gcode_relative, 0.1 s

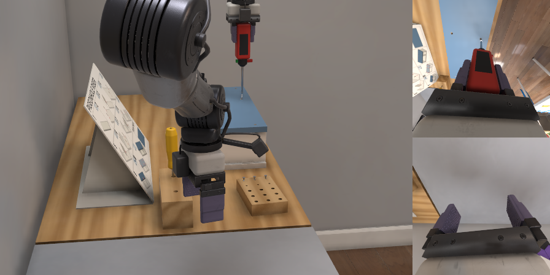R -20 -290 997, 0 0 -100, 72 -69 0, 94. L -335 547 1100, -1 1 -100, 83 56 0, 42. Base. Camera 439 -1121 1477, -45 82 -36, 88 47 -1

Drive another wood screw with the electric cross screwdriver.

T2 G91 G1 X0.1 Y0.3 Z-3.1 A0.0 B0.0 C0.0 S32.0
